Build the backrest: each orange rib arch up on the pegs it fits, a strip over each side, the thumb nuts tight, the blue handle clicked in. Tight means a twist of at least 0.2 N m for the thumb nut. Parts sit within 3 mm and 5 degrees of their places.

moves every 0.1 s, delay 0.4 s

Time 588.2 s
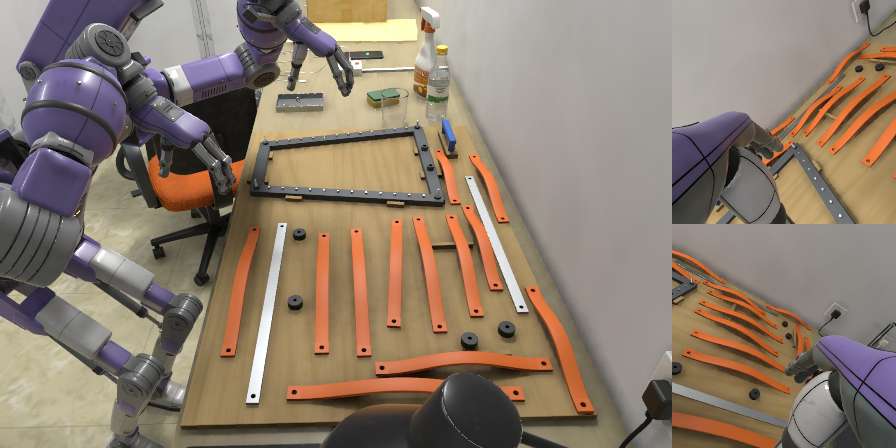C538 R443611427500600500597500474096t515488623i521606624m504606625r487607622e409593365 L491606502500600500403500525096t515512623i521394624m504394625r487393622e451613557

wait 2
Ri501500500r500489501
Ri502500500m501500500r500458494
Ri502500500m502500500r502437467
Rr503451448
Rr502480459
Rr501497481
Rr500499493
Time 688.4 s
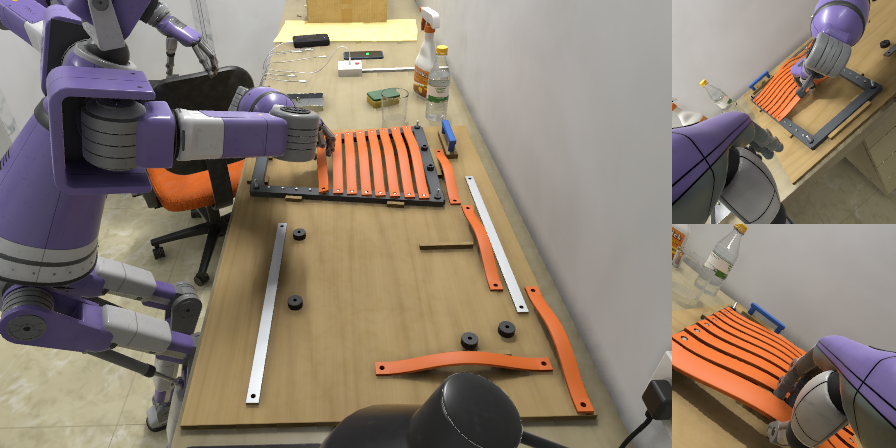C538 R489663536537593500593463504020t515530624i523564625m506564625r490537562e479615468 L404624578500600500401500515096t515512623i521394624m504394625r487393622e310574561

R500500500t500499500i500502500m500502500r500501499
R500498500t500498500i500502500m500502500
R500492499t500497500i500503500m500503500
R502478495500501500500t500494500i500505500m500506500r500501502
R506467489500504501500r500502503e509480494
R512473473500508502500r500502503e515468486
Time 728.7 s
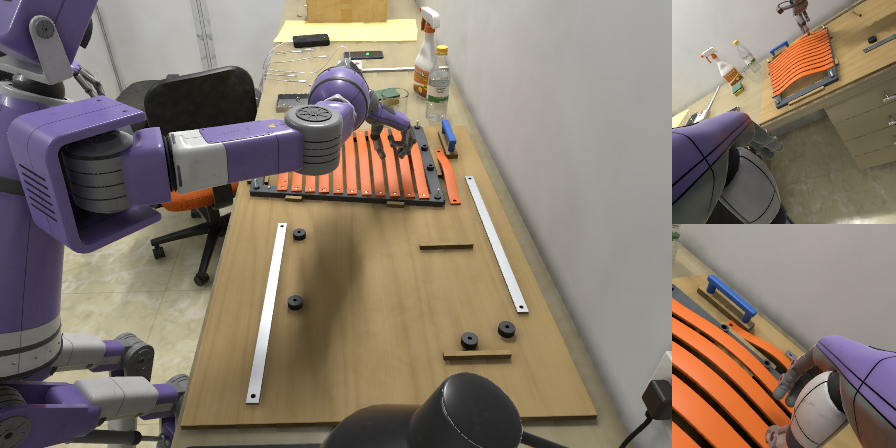C538 R534652512503600500599497514027t515526624i524568625m506569626r490540566e491600435 L346624530500600500405501470096t515512623i521394624m504394625r487393622e269575474

B501501499
B508503495
B520508488
B535514479
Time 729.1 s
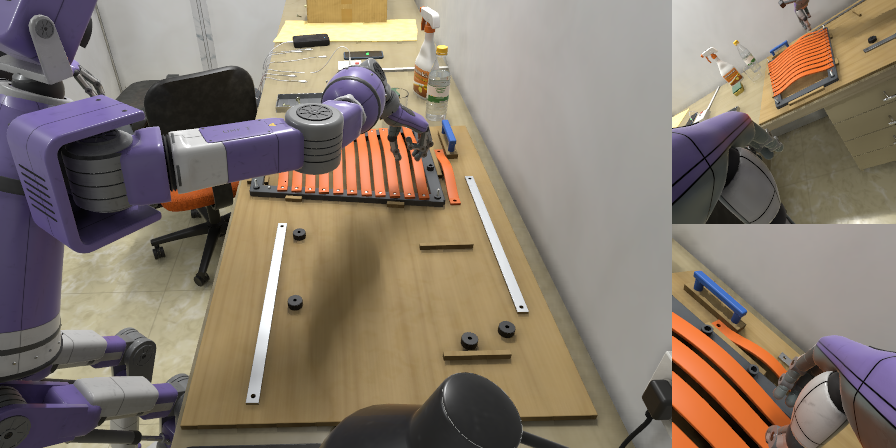C538 R540652510500600500599500516027t515526624i524568625m506569626r490540566e491600434 L346624530500600500405500470096t515512623i521394624m504394625r487393622e269574474

B548519472
B556521467
B557521466
B554520468
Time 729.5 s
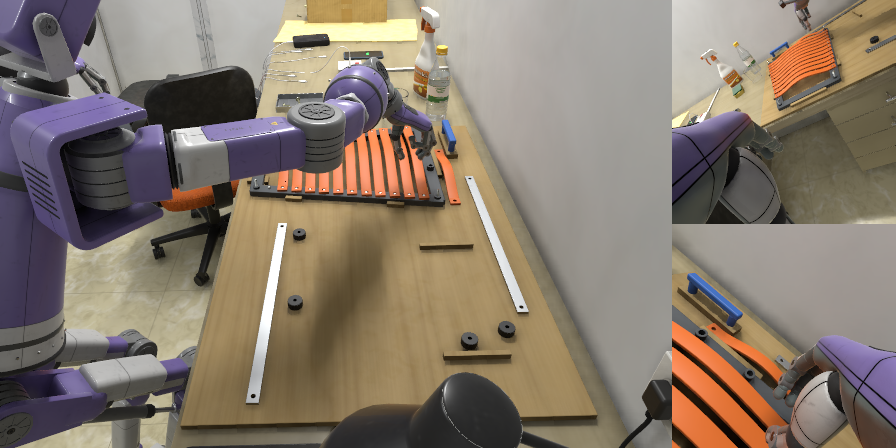C538 R544651511501600500599499514027t515526624i524568625m506569626r490540566e492600436 L349624535501600501404501472096t515512623i521394624m504394625r487393622e271574478

B547518472
B535514479
B520508487
hold
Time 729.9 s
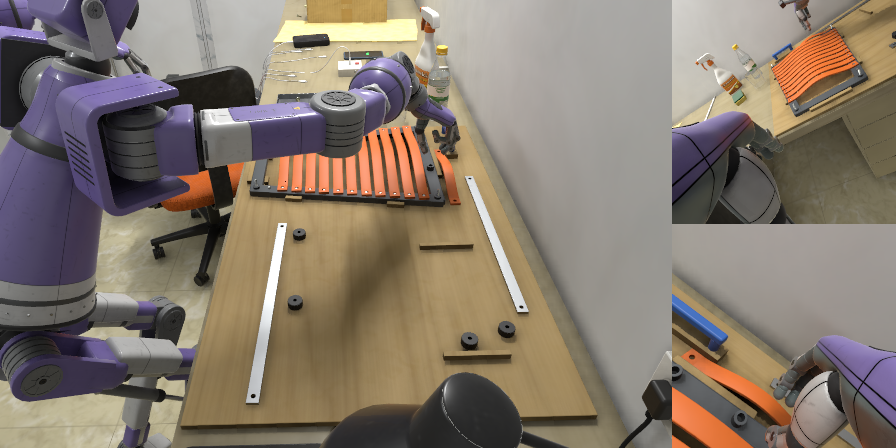C538 R557652518500600500600500506027t515526624i524568625m506569626r490540566e500600447 L366624557500600500402500479096t515512623i521394624m504394625r487393622e283574508

hold
R499498498
hold
hold
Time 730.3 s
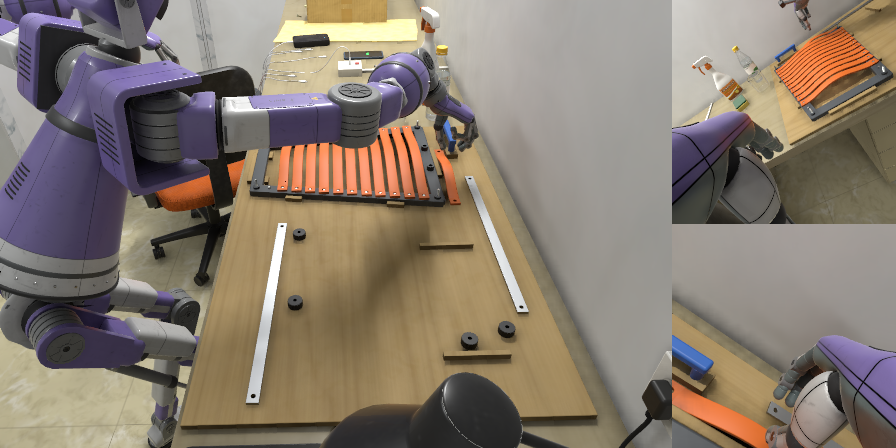C538 R569652522500600499600500499027t515526624i524568625m506569626r490540566e507600454 L380625573500600500401500486096t515512623i521394624m504394625r487393622e294574530

hold
hold
R499512501
R499524502
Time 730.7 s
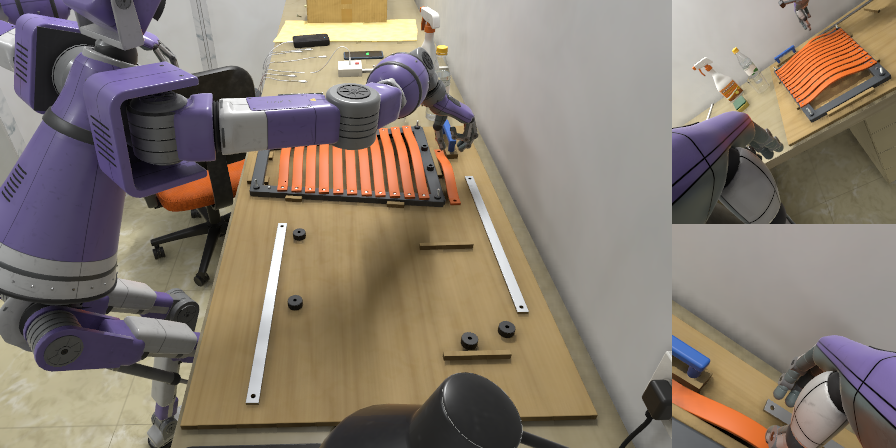C538 R568652521500600500600500500027t515526624i524568625m506569626r490540566e507600454 L379624572500600500401500486096t515512623i521394624m504394625r487393622e294574529

R499531502
R499529502
R499525501
R500519501
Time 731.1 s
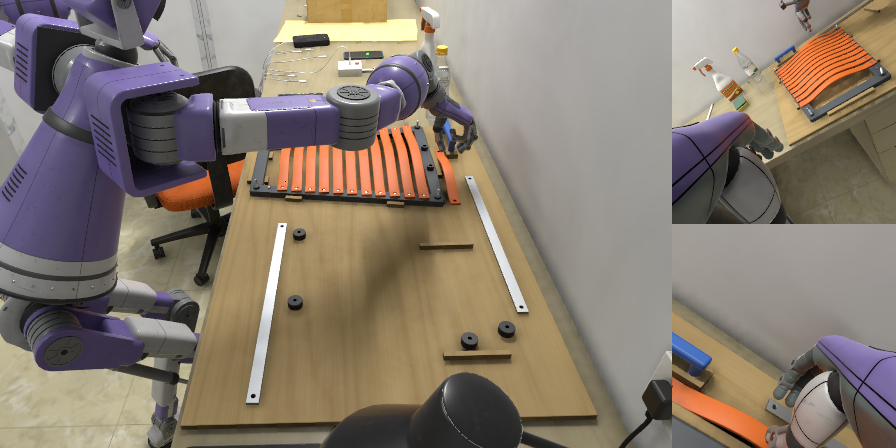C538 R568655521500600500600500500027t515526624i524568625m506569626r490540566e507600454 L379624572500600500401500486096t515512623i521394624m504394625r487393622e294574529

R500510501501500500500
hold
hold
hold
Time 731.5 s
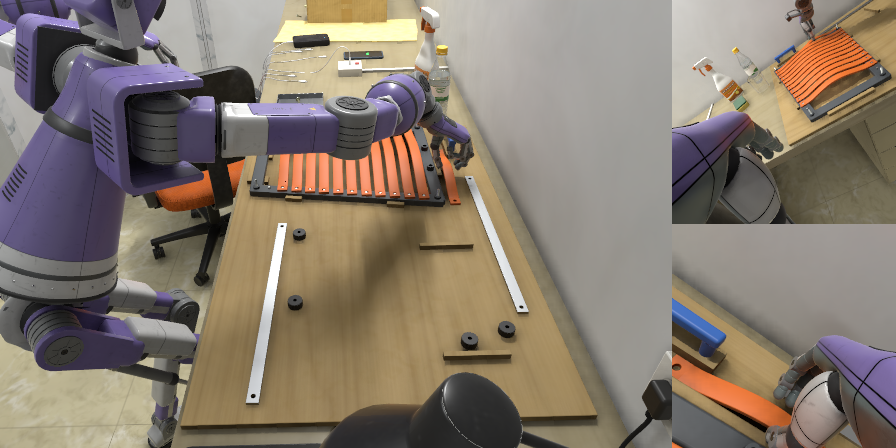C538 R568666521500600500600500500027t515526624i524568625m506569626r490540566e505606456 L379624572500600500401500486096t515512623i521394624m504394625r487393622e294574529

R500500500
Rt500504500i500496500m500494500
hold
Rt500504500i500496500m500494499
R500501500t500499500i500495500m500499499
Rt501501500i500499500m500498499
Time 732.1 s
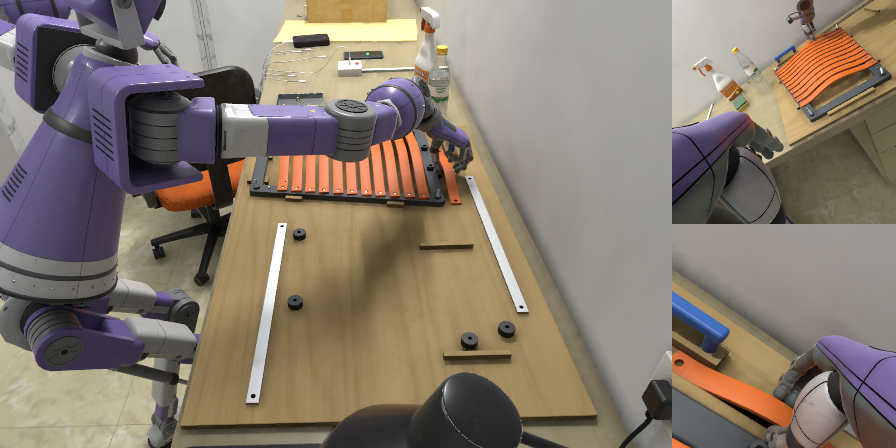C538 R568667522500600500600500500028t515526624i524568625m506569626r490540566e505608456 L379624572500600500401500486096t515512623i521394624m504394625r487393622e294574529

Rt501507498i500499499m500496499r500500499
R500500500499499500500t501513497i499497499m500495499r500500497
Rt501515496i499495498m499494498
R500500500500500500500t501513497r500500497
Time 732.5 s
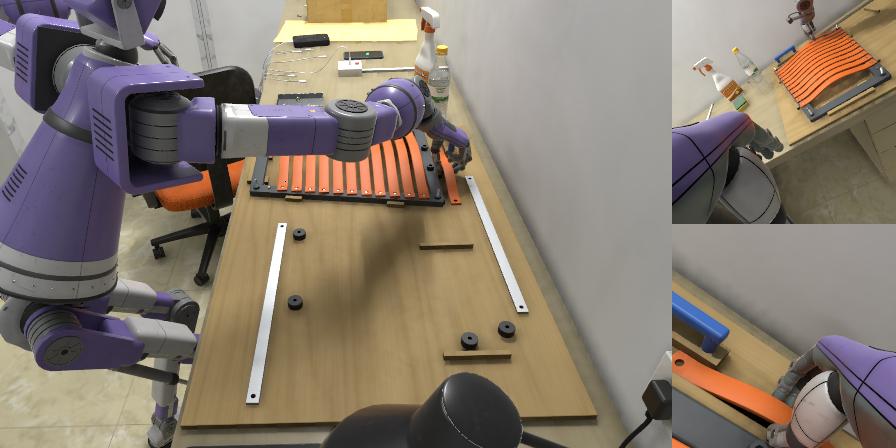C538 R568668522500600501600500500022t515527625i524563626m506564625r490540566e505608456 L379624572500600500401500486096t515512623i521394624m504394625r487393622e294574529

Ri499494498m500492497r500500497
R500500500r500500497
Rr500498499
hold
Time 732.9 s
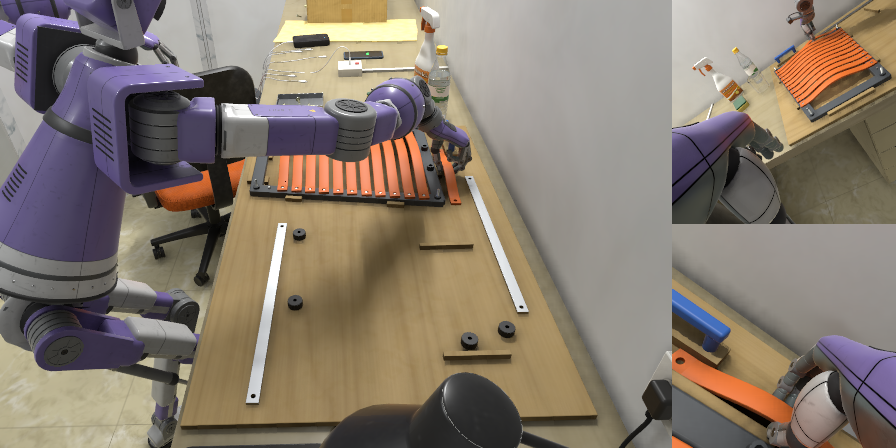C538 R568668522500600500600500500019t515529624i523564625m506564626r490540563e505608457 L379624572500600500401500486096t515512623i521394624m504394625r487393622e294574529

hold
Rr500499501
Rr500499501
Rr500499501
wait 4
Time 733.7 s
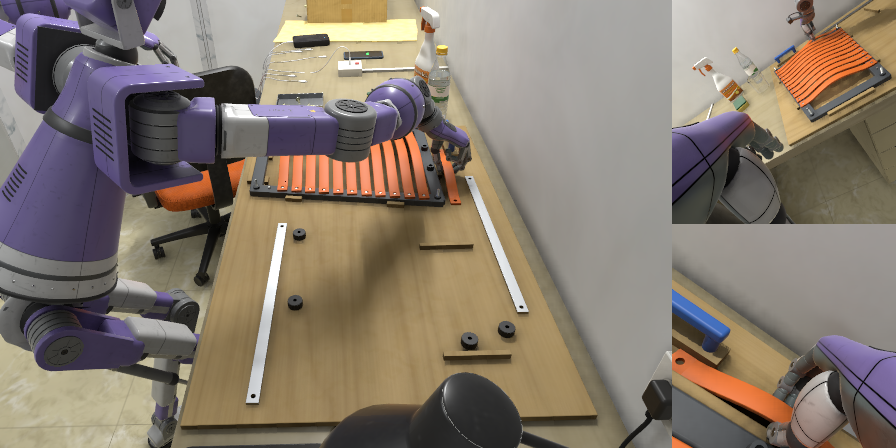C538 R568668522500600500600500500019t515529624i523563625m507563625r490538561e505608456 L379624572500600500401500486096t515512623i521394624m504394625r487393622e294574529

R500496500
R500490500
R500474500
R497462502e505479497
R485461510500499499500
R471471518500497498500
R458483526500496497500
R453494529500495496500
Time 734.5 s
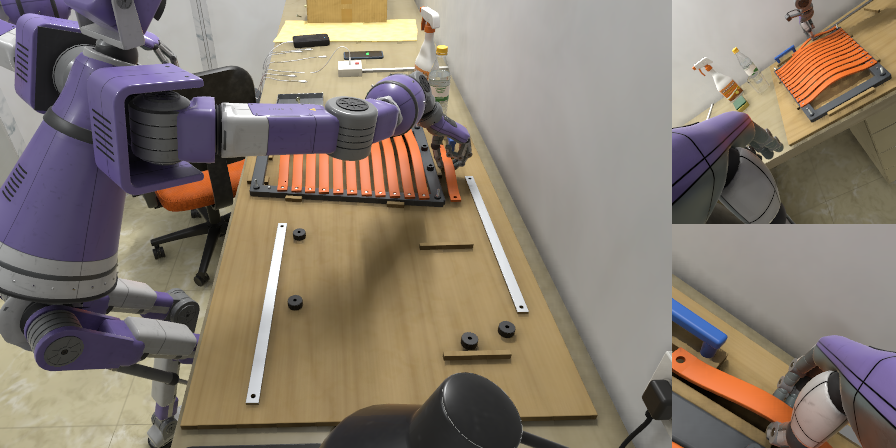C538 R568663522500600500600500500019t515529624i523563625m507563625r490537562e506606456 L379624572500600500401500486096t515512623i521394624m504394625r487393622e294574529

R450500531500495496500
R452501529500496496500e494500518
R451501530500495496500e492498522
R450500531500495496500
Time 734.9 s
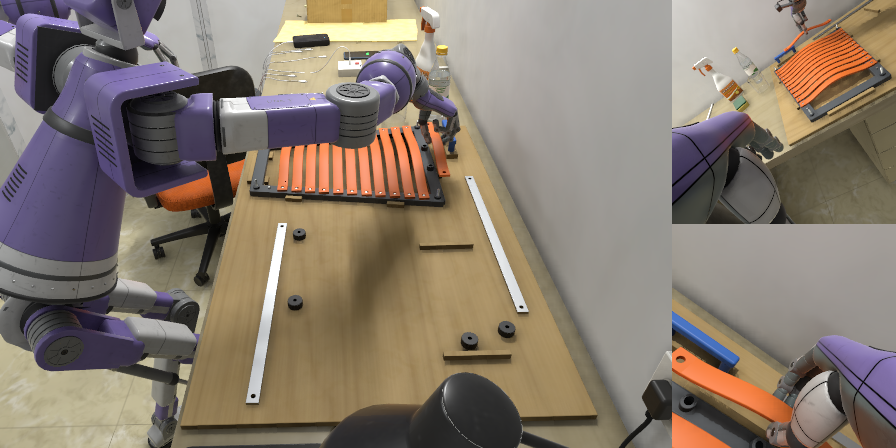C538 R558650528503600501600497503019t515529624i523563625m507563625r490537562e507600455 L379624572500600500401500486096t515512623i521394624m504394625r487393622e294574529

R451500530500495497500
R452501529500495497500
R455500527501496497500e485501526
R461500524501497497500e485498524
